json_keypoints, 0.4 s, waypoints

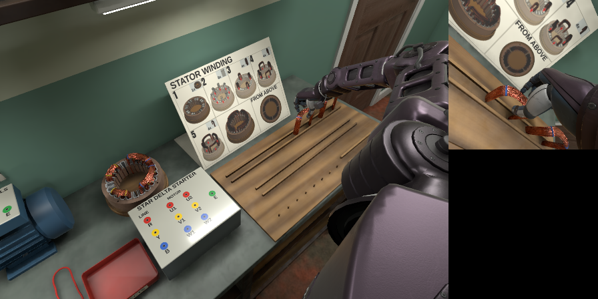R 237 -685 82, -4 -9 -99, 90 -43 0, 19, tips 12 17 105, 13 61 106, 6 37 63, -8 34 55, -18 33 50. Base. Camera 161 58 674, 32 -59 -74, -90 -43 -4
{"arm": {"points": [242.3, -674.1, 200.9, 219.5, -676.9, 81.5, 254.6, -693.4, 81.5], "thumb": [12.3, 17.5, 104.6], "index": [12.8, 61.1, 105.6], "middle": [5.5, 36.6, 62.8], "ring": [-8.1, 33.6, 55.4], "little": [-18.1, 32.8, 50.5]}, "base": [0.0, 0.0, 0.000]}

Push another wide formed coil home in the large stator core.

{"arm": {"points": [243.1, -674.4, 198.9, 224.0, -678.9, 79.5, 251.8, -691.9, 79.5], "thumb": [12.3, 23.5, 104.6], "index": [12.8, 55.1, 105.6], "middle": [5.5, 36.6, 63.0], "ring": [-8.9, 33.6, 55.4], "little": [-18.0, 32.9, 50.5]}}
